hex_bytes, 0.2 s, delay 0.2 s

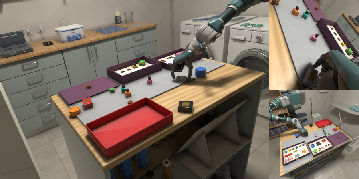R 185 419 924, 0 100 1, -96 0 28, 36, tips 15 12 125, 15 82 125, 6 43 74, -10 40 66, -21 39 60. Base. Camera 449, -5 45 89, 99 10 0

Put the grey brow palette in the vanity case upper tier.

8027FE805800800800A8D7FE8388008007D7800800800800800800800800800800800800800
